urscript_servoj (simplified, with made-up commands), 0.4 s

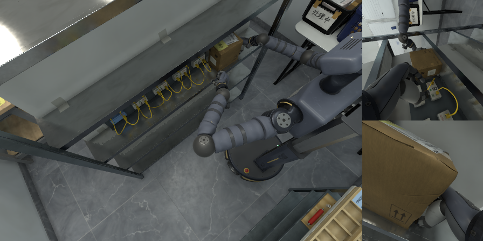R joints 38 29 -40 91 28 -58 41, 650 -133 934, 16 26 -95, 98 4 17, 32, tips 15 14 124, 14 78 125, 6 43 74, -10 41 66, -21 39 60. L joints 108 76 -125 137 26 -23 -5, 485 195 1068, 82 5 -57, -5 100 0, 13, tips 15 -27 124, 15 -66 125, 7 -43 74, -10 -40 66, -21 -39 60. Torso joints 758. Base. Camera 43 673 2026, 34 -15 -93, -57 -81 -8
right: servoj([0.6689, 0.4989, -0.7024, 1.5948, 0.4967, -1.0135, 0.7124])
right: rq_move(171)
right: set_thumb([0.015, 0.014, 0.124])
right: set_index([0.014, 0.078, 0.125])
right: set_middle([0.006, 0.043, 0.074])
right: set_ring([-0.010, 0.041, 0.066])
right: set_little([-0.021, 0.039, 0.060])
left: servoj([1.8882, 1.3279, -2.1845, 2.3827, 0.4468, -0.4023, -0.0902])
left: rq_move(221)
left: set_thumb([0.015, -0.027, 0.124])
left: set_index([0.015, -0.066, 0.125])
left: set_middle([0.007, -0.043, 0.074])
left: set_ring([-0.010, -0.040, 0.066])
left: set_little([-0.021, -0.039, 0.060])
set_torso([0.758])
set_base([0.000, 0.000, 0.0000])

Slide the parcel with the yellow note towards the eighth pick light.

right: servoj([0.6806, 0.4348, -0.7271, 1.5863, 0.4397, -1.0396, 0.7481])
right: set_thumb([0.017, 0.015, 0.124])
right: set_index([0.016, 0.080, 0.126])
left: servoj([1.8930, 1.3341, -2.1895, 2.3830, 0.4543, -0.3977, -0.1008])
left: rq_move(223)
left: set_middle([0.006, -0.043, 0.074])
left: set_little([-0.021, -0.039, 0.059])
set_base([0.000, 0.000, -0.0035])
